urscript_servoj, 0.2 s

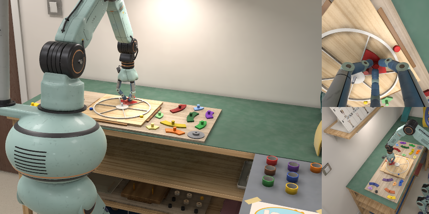R joints 1 42 97 0 32 67, 501 -13 46, 0 0 -100, 37 -93 0, 16, tips 0 -15 145, 14 9 145, -15 8 146. Torso joints 266. Base. Camera -1238 -747 734, 89 29 -36, 32 -95 2
servoj([0.0221, 0.7348, 1.6973, -0.0032, 0.5637, 1.1683])
rq_move(226)
set_thumb([0.000, -0.015, 0.145])
set_index([0.014, 0.009, 0.145])
set_middle([-0.015, 0.008, 0.146])
set_torso([0.266])
set_base([0.000, 0.000, 0.0000])

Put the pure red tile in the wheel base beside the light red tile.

servoj([0.0326, 0.6919, 1.7025, -0.0005, 0.6022, 1.1556])
rq_move(222)
set_thumb([0.000, -0.018, 0.146])
set_index([0.015, 0.009, 0.146])
